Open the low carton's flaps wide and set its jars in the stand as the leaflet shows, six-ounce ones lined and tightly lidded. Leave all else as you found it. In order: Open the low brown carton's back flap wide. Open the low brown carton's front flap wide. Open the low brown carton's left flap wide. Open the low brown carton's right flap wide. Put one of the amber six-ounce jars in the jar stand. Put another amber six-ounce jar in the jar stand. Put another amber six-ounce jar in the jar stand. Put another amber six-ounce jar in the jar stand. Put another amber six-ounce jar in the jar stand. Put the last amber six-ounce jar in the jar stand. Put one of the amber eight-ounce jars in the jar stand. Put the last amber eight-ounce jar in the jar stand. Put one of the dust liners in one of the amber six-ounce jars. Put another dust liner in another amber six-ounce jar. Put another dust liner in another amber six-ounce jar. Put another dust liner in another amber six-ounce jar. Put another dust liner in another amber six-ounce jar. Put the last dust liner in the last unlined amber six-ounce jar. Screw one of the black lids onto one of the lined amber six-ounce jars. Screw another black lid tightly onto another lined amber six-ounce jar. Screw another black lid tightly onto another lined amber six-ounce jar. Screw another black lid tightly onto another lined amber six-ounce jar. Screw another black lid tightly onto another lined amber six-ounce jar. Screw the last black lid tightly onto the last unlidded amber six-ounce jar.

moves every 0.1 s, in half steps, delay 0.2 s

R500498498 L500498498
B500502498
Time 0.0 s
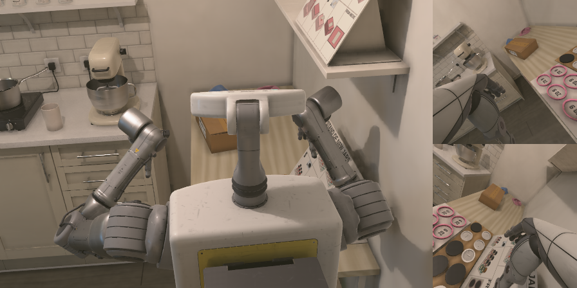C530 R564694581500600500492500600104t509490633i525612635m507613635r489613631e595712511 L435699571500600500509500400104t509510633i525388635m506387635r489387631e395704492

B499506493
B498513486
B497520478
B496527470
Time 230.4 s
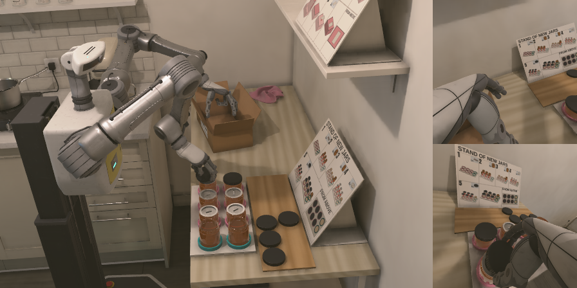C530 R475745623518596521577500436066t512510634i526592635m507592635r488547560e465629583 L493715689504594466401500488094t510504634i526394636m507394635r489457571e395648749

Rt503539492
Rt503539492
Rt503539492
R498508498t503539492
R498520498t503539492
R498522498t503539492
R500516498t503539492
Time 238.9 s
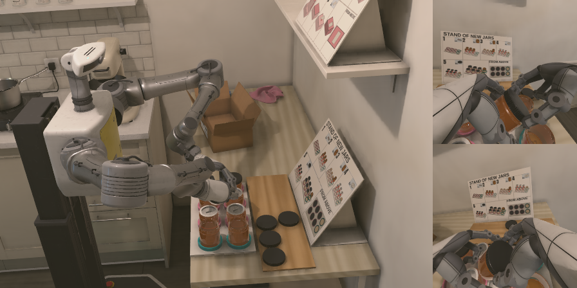C530 R488728567491570570598518494066t512510634i526592635m507592636r488547560e440644465 L487734575507577436401500488094t510504634i526394636m507394636r489457571e484667681

Rt504539492
Rt504539492
Rt504539492 Lt501497500i500503500m500503500
R498496502t504539492 L500500502t501493500i500506500m500507500
R496496502t504539492 Lt502491500i500509500m500509500
Rt504539492 Lt502490500i500509500m500510500
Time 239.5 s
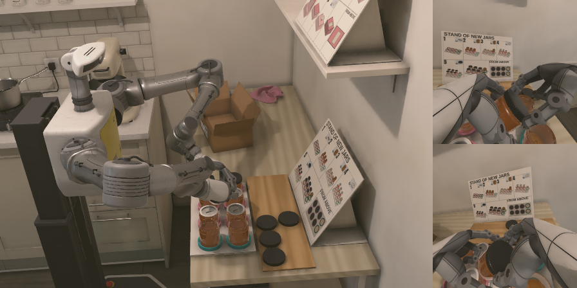C530 R488728568491570570598518494066t512510634i526592635m507592636r488547560e440644466 L487734575507577436401500488090t510502634i526396636m507396635r489457571e484667681

Rt504539492 Lt502490500i500510500m500510500
Rt504539492 Lt502489500i500510500m500511500
Rt504539492 Lt500501500i500511500m500511500
Rt504539492 Lt500494500i499502500m500503499
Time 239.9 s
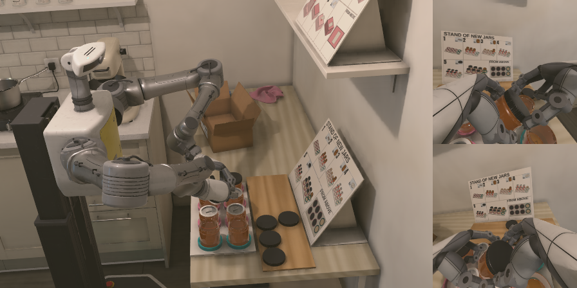C530 R488728568491570570598518494066t512510634i526592635m507592636r488547560e440644465 L487734575507577436401500488068t512492634i526407636m507407636r489457571e484667681

Rt504539492 Lt501477498i499507499m500507498r500499498
R498498502t504539492 Lt503462493i499512498m500513496r500500497
Rt504539492 L496498500t503460492i499517498m500517496r500500497
Rt504539492 Lt503460491i498520497m500520495r500500497
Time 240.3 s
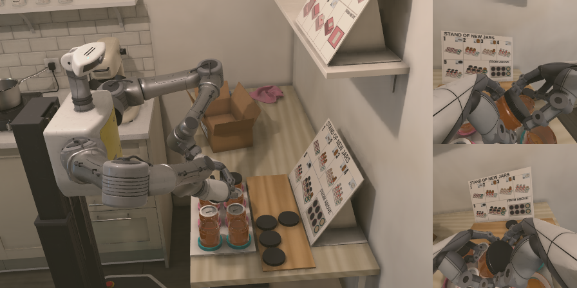C530 R488728568491570570598518494066t512510634i526591635m507592636r488547560e440644465 L488734575507577436401500488064t512491634i526410636m507410635r489456570e484667681

Rt504539492 Lt503461491m499521495r500500497
Rt504539492 Lt503461491r500500497
Rt505539492 Lt503461491r500499497
Rt505539492 Lt503461491r500499497
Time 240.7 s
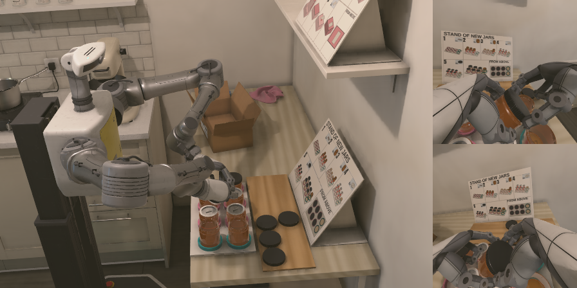C530 R488728568492570570598518494066t512510634i526592635m507592636r488547560e440644465 L487734575507577436401500488062t512489634i526410635m507410635r489456566e484667680

R496498502498502504500t505539492 Lt503461491r500499497
R496498502497518518500t505539492 Lt503461491
R498498504495536534500t505539492m499480496 Lt503460491m500520495r500499498
R498500504494554552500t505539492 Lt503460491
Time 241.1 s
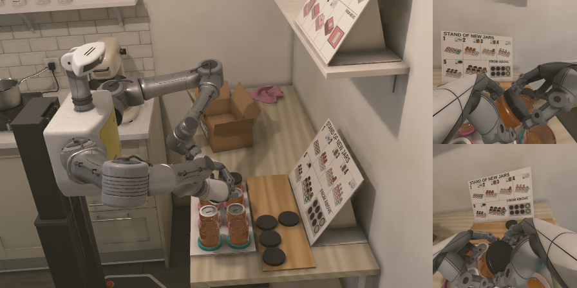C530 R488728567491571570598520492066t512510634i527592635m507592636r488547560e441643466 L487734575507577436401500488062t512489634i525410635m506410635r489455562e484667680

R498500504493566566500t505539492e544464550 Lt503460491r500499499
R498498504491572574500t505539492 Lt503460491
R498498504491572574500t505539492 Lt503460491
R498498504491572574500t505539492 Lt503460491
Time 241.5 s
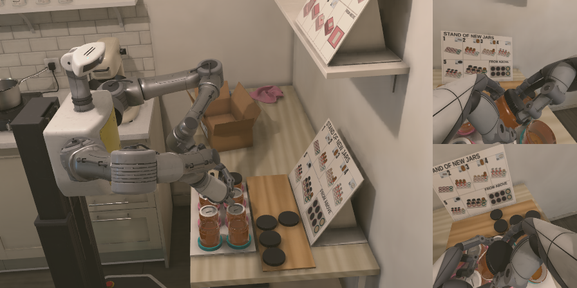C530 R488728568492570571572553455066t512510634i526592635m506592636r488547560e448636475 L487734575507577436401500488062t512489634i526410635m507410635r489454560e484667680

R498498502491572572500t505539492 L498498502t503460491
R498498502491572572500t505539492e543512538 Lt503460491i499519498
R498500502493570572500t505539492 Lt503460491
R498500502493572574500t505539492 Lt503460491
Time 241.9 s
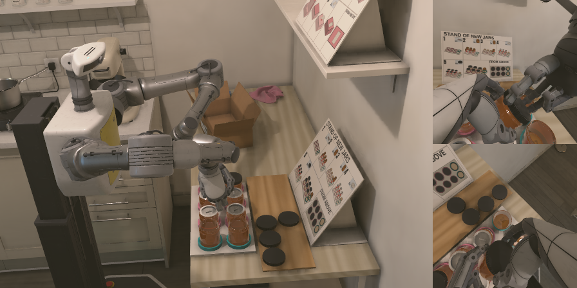C530 R488728568492571570506570429066t512510634i526592635m506592636r488547560e456637483 L487734575507577436401500488062t512489634i526411635m507410635r489454560e484667680

R498500502493572572500t505539492e535534523 Lt503460491
R498500502493572572500t505539492 Lt503460491
R498500502493572572500t505539492 Lt503460491
R498500502493572572500t505539492 Lt503460491
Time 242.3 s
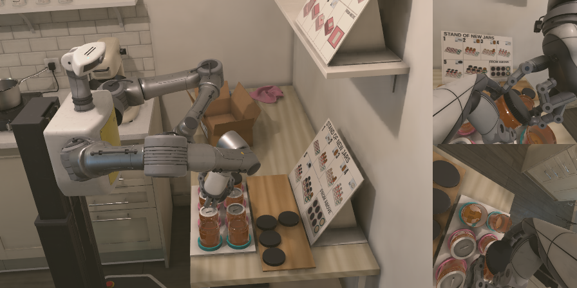C530 R488728568491571570444554438066t512510634i526592635m506592636r488547560e462641487 L487734575507577436401500488062t512489634i527411635m507410635r489454560e484667680

R498500500493574572500t505539492e512544494 Lt503460491
R498500500493574572500t505539492 Lt503460491
R498500500493574572500t505539492 Lt503460491
R496500500495574572500t505539492 Lt503461491
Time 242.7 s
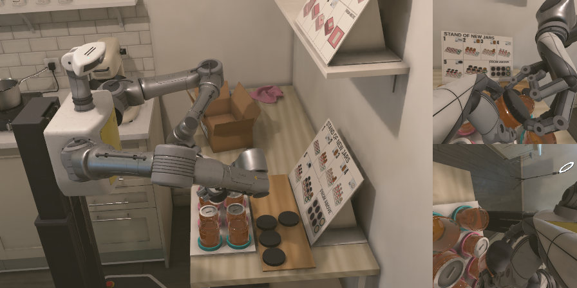C530 R488728568491571570401503484066t512510634i526592635m506592636r488547560e465651486 L487734575507577436401500488062t512489634i527410635m507410635r489454560e484667681

R496500500495574572500t505539492i497479497e481534465 Lt503461491
R498500500493574570500t505539492 L496498500500500498500t503461491
R498500502493572568500t505539492 Lt503461491
R496500502494560558500t505539492m500480496 Lt503462491i498520497
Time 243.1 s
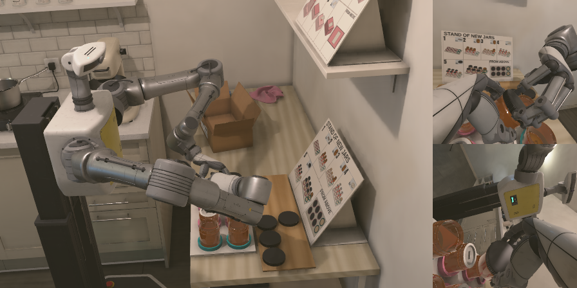C530 R488728568490571570418454535066t512510634i527591635m507592636r488547560e460657478 L487734575507577436401499488062t512488634i526410635m507410635r489454560e484667681

R496500500496546544500t505539492 Lt503463492i498522497m499523494
R500500500497528524500t505539492i495480498 Lt503463492
Rt505539492m498478496 Lt502464492
R500502500500506504500t505538492 Lt502464492
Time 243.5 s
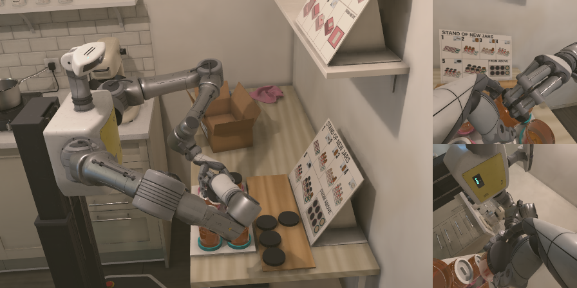C530 R488728568490570570456434561065t512511634i528591635m508594636r488547560e455659472 L487734575505577436401498489061t513486633i527409636m507409636r489454560e484667681

Rt505537492 Lt502464492
Rt505537492 Lt502464492
Rt506537492 Lt502472495i498516498m499517495
R500500500498502498500e506494508 Lt500491499i499505500m500506499
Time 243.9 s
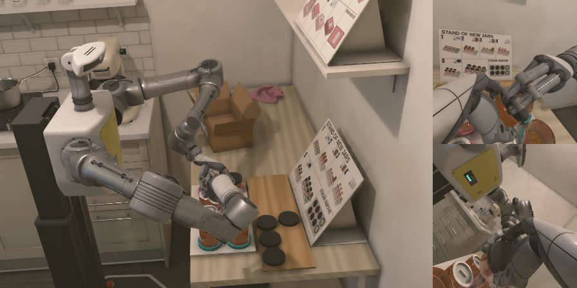C530 R488728568490570571459432561065t512511634i528592635m509594636r488547560e455659472 L487734575505577436401498489061t513486633i527409636m507409636r489453560e484667681

R500500500498500496500e506494508 Lt500501500i500499500m500499500
R500500500500498496500
R498500500500496496500 L496492508t500501500
R498500502500496496500 L495478518i500501500m500501500
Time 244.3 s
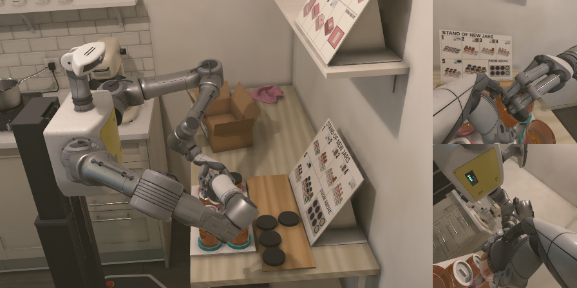C530 R488728568491570571457433560065t512511634i526592635m507594636r488547560e455658473 L487734575507577436401499489066t512488633i526407636m507406637r489454560e484667681

R498498504498496494500 L493460536t500502500i500498500m500498500
R495498516496490488500 L490440558t499506500i500495500m500495499r500501503
R491498530491480480500 L489430578t499509500i499491500m500492499r500502506
R490498552487466470500 L490430600t498510500i499490500m500491499r500503507e436430612
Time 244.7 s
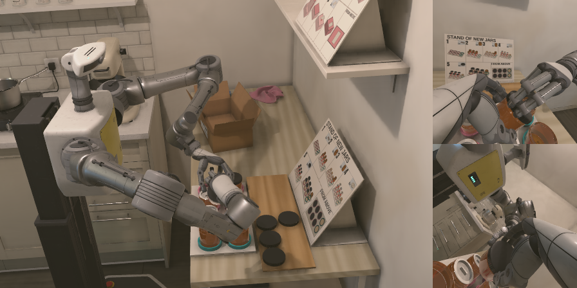C530 R488728569491571570452435559065t512511634i526591636m507594636r488547560e456658474 L487727581508577436401500488071t512491633i527404636m507404636r489454561e481661688

R487500571482452461500 L490434616t498509500i499490499m499491499r500501506e413430631
R483500587476440453500 L493446628502500502500i500495499m499495499r500500505e391440640
R482500595472432449500 L497460632506500502500i500499500m500499500r500500503
R482500597468426453500 L503476634510500502500i500501500r500500502
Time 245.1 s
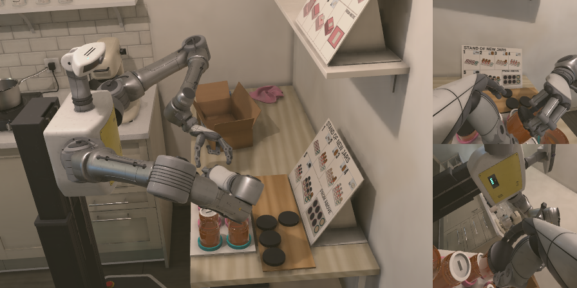C530 R486729579490579561425454548065t512511634i526591636m507594636r488547560e463654483 L485715600508577436401501488093t510502633i526392635m507394635r489456568e470650706

R482500595463424461500e553430692 L509490634514500501500i500502500
R482500595461422465500e536434713 L513500636516500503500i500502500
R482500595461422467500e514448720 L515504634516502503500
R480502595465418473500e498474718 L515504634518502501500
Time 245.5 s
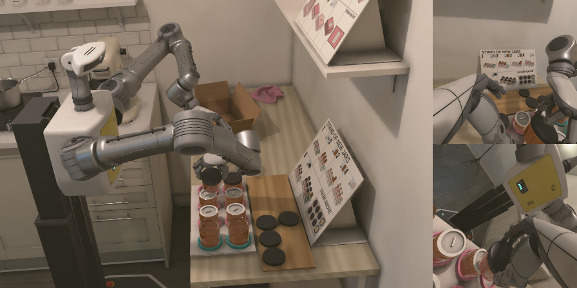C530 R482731600492594532400492500065t512511634i526591636m507594636r488547560e477637525 L486712632507582444401500487094t510504633i526394635m507394635r489456571e436643736

R480504595469414479500e482496709 L515504632518500501500
R479512589475412485500e479528681 L515506630518500503500
R481522577479412487500e472540655 L515506628518500503500
R488540550486418491500 L515506626518500501500
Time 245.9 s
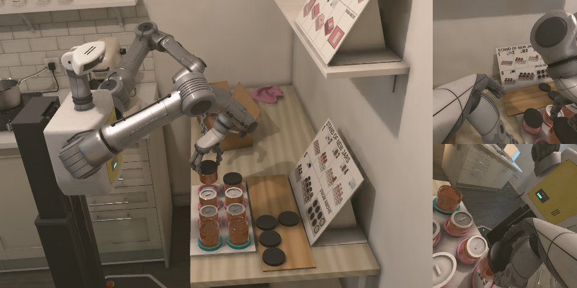C530 R479732616496599510414501450065t512511634i526591636m507594636r488547560e476634558 L489713657506588453401500488093t510504633i526394635m507394635r489456571e416644745

R493554522494426494500 L512506618516500501500
R494552504498444498500 L510504594514500501500
R496538498500462500500 L506502566510500500500
R498518496500480500500 L503500532506500500500
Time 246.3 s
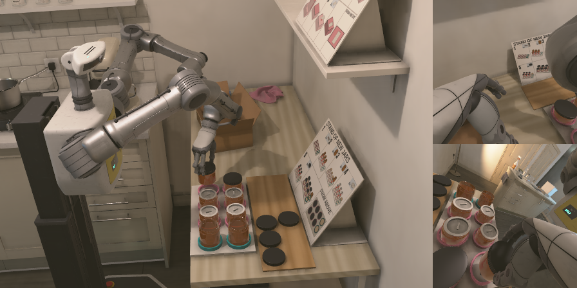C530 R477741626499600500454499411065t512511634i526591636m507594636r488547560e470641583 L492715683505593462401500487093t510504633i526394635m507394635r489456571e398647749

R498506496
L498498498
hold
hold
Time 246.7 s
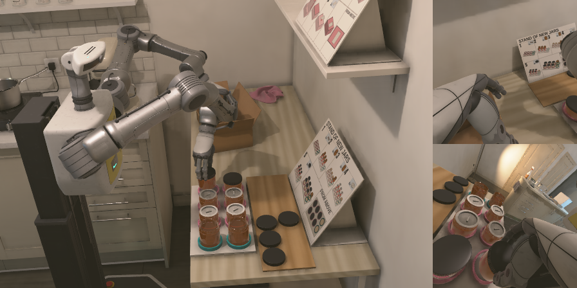C530 R477745626499600499466499406065t512511634i526591636m507594636r488547560e469643586 L493715690504594466401500488093t510504633i526394635m507394635r489456571e394648750

hold
R498496496 L498498494
R498496494 L498498492
R498498494
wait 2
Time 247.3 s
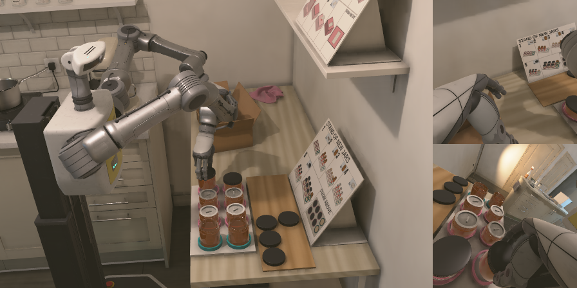C530 R477745625499600500466499406065t512511634i526591636m507594636r488547560e469643586 L493715689504594466401500488093t510504633i526394635m507394635r489456571e394648750

R502510498498500502500
R506524498496500506500e510540506
R506530496e516550501
R502528498498500502500e514544497
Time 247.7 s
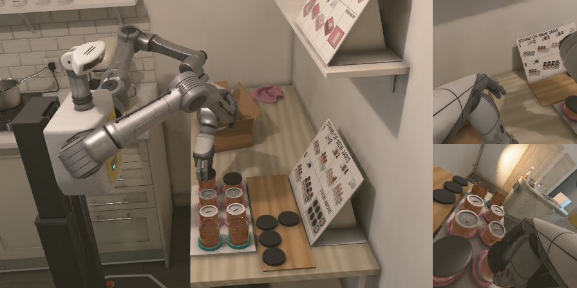C530 R478746625498600499465498406065t512511634i526591636m507594636r488547560e470644586 L493715689504594466401500488093t510504633i526394635m507394635r489456571e395648750

R498524496 L498498496
R496522498
R496514498
hold
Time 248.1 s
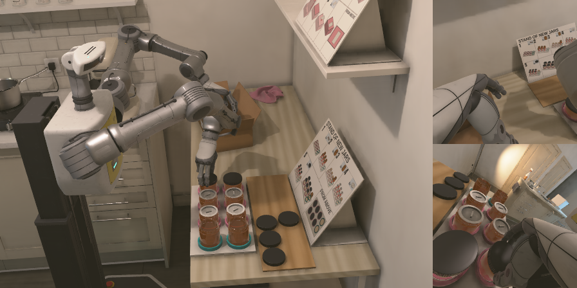C530 R479752625496600497465496406065t512511634i526591636m507594636r488547560e472652586 L493715689504594466401500488093t510504633i526394635m507394635r489456571e395648749

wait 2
Rt503520498i498489499m500489498
Rt500499500i500499500m500499500
Ri500501500m500501500
R498502498
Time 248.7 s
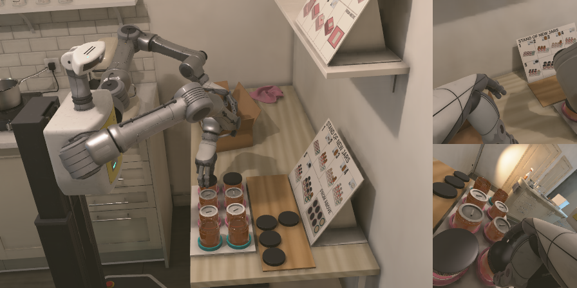C530 R478753625496600497465496406066t512510634i526592635m507594636r488547560e473653586 L493715689504594466401500488093t510504633i526394635m507394635r489456571e395648749

Rt500501500i500501500m500501500
Rt500500499i500501500m500501500
Rt499496500i500505500m500505500
Rt499491500i499509500m500508500r500498505
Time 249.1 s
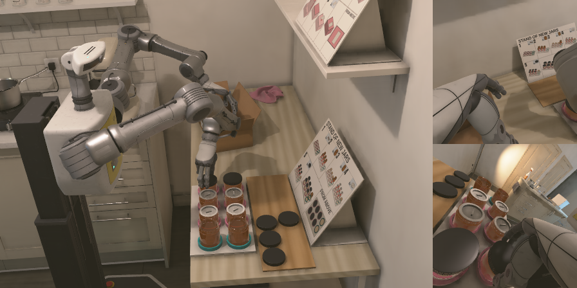C530 R479754625496600497465496406070t512508633i526594635m507596636r488547560e473653586 L493716689504594466401500488093t510504633i526394635m507394635r489456571e395648749

Rt498490500i499510500m500509500r501497507
Rt499495500i500505500m500505500r501497507
Rt500499500i500501500m500501499r500499506
Rt500501500i500498500m500498499r500500504
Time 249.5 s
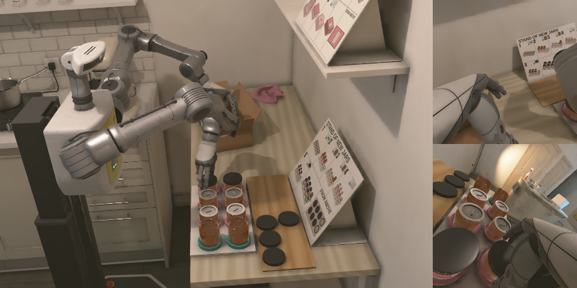C530 R478754625496600497465496406089t510499633i525604636m507605636r489544566e473653586 L493715689504594466401500488093t510504633i526394635m507394635r489456571e395648749

R498484498t500501500i500498500m500498500
R498462498m500498500
R506448490500496500500m500498500
R519452477500486500500
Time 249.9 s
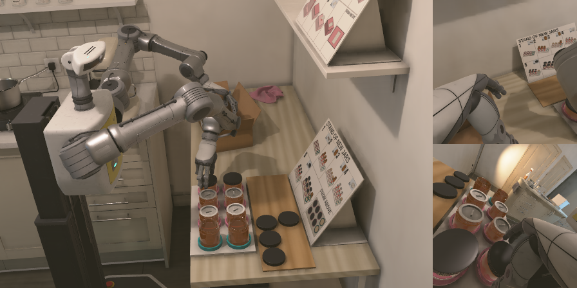C530 R479750625496600497465496406087t510500633i526602636m507603635r489543571e472651586 L493716689504594466401500488093t510504633i526394635m507394635r489456571e395648749

R538468459502474500500
R558484438502462500500
R575496421502452498500
R587498409502442498500e521486431
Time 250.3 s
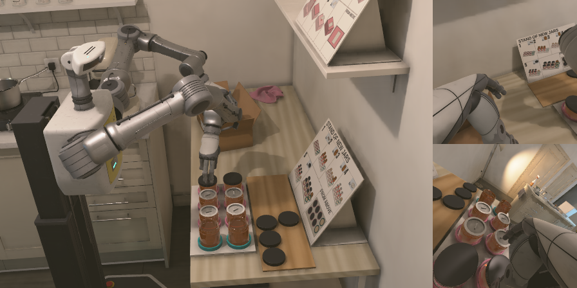C530 R484744619497600498478497403086t510500633i526602636m507602635r489543571e473645582 L493715689504594466401500488093t510504633i526394635m507394635r489456571e395648749

R592498402502436498500
R594498400502436498500
R596498398500436498500
R596498400500436496500
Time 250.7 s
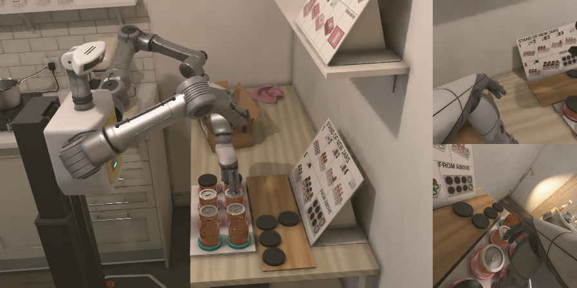C530 R506744598498600499525499403086t510500633i526602636m507602635r489543571e477639562 L493715689504594466401500488093t510504633i526394635m507394635r489456571e395648749

R590514405502436496500
R581542415502440498500
R562562434502450498500
R538562457502466498500
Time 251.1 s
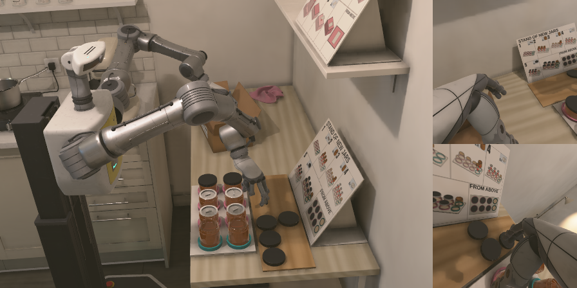C530 R525747580499600499564500424086t510500633i526602636m507602635r489543571e479638544 L493715689504594466401500488093t510504633i526394635m507394635r489456571e394648750

R519544477502480498500
R506520492
hold
R496500498500500498500
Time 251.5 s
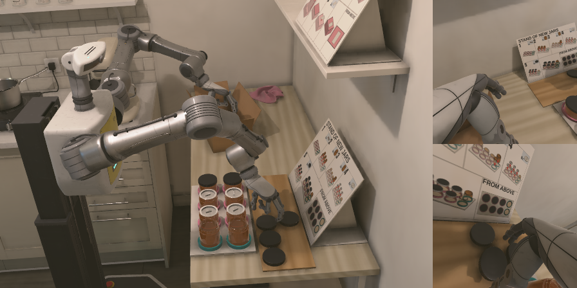C530 R531757574499600500577501436086t510500633i526602636m507602635r489543571e481643539 L493716689504594466401500488093t510504633i526394635m507394635r489456571e394648750

hold
hold
hold
R498510500
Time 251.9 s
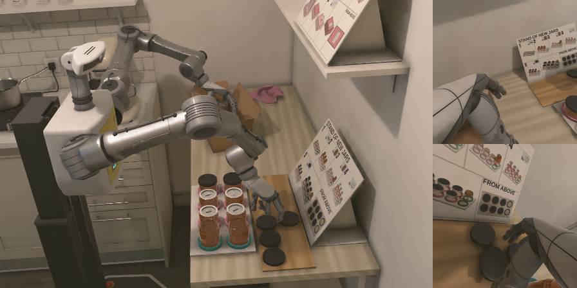C530 R531757574500600500577500436086t510500633i526602636m507602635r489543571e481643539 L493715689504594466401500488093t510504633i526394635m507394635r489456571e394648750

R498524500
R498532498
R498530498
R498526498
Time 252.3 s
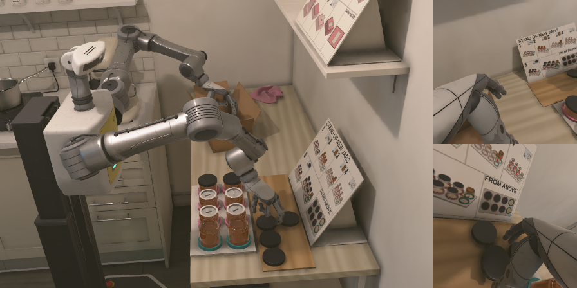C530 R531761574499600499577500436086t510500633i526602636m507602635r489543571e482646540 L493715689504594466401500488093t510504633i526394635m507394635r489456571e394648749

R496524498
R496514498
hold
hold
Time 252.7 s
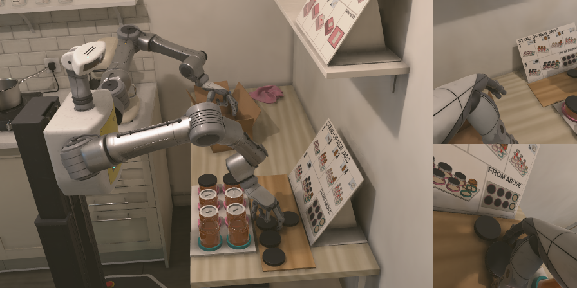C530 R530766574500600500577500436086t510500633i526602636m507602635r489543571e483650541 L493715689504594466401500488093t510504633i526394635m507394635r489456571e394648749

Rt500503500i500499500m500498500
Rt501506500i500496500m500495500
Rt501506500i500495500m500495500
Rt501506500i500495500m500495500
Rt501506500i500495500m500495500
Rt501506500i500495500m500495500
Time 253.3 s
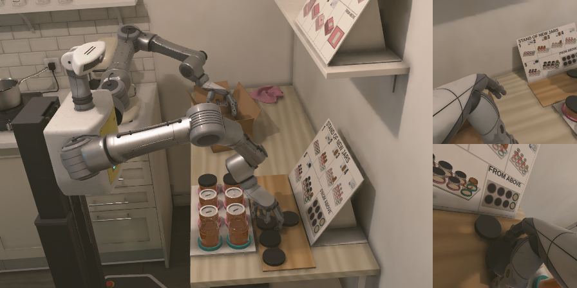C530 R530766574500600500577500436076t511505633i526598636m507597635r489543571e483650541 L493715689504594466401500488093t510504633i526394635m507394635r489456571e394648749

Rt500501500i500495500m501500500
Rt500507500i500498500m500497500
Rt501522499i499491500m500490499r500500498
Rt503536494i499485499m499483497r500500497
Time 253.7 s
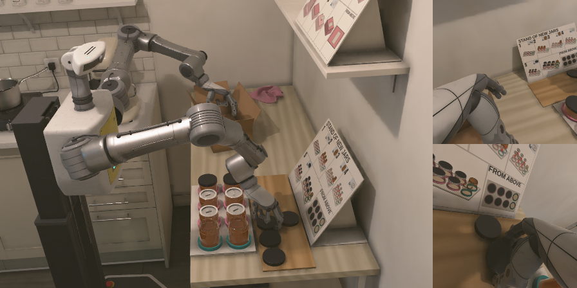C530 R530766574500600500577500436070t512508633i526593635m507594635r489543571e483650541 L493715689504594466401500488093t510504633i526394635m507394635r489456571e394648749

Rt503539492i498481498m499481496r500500497
Rt503539492i498479498m500480496r500500497
Rt503538492r500500497
Rt503539491m500480496r500500497
